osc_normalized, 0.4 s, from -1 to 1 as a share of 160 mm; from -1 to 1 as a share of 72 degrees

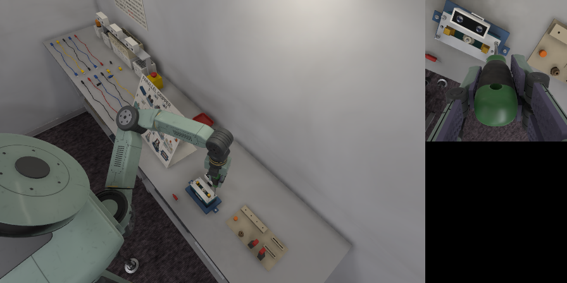R 588 -145 235, 0 0 -100, 35 -94 0, 30. Base. Camera 232 -424 1094, 45 39 -81, 68 -73 3

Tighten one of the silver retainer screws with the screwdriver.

[0.001, 0.001, -0.038, 0.000, 0.000, 0.102, 0.99, 0.000, 0.000, 0.000]
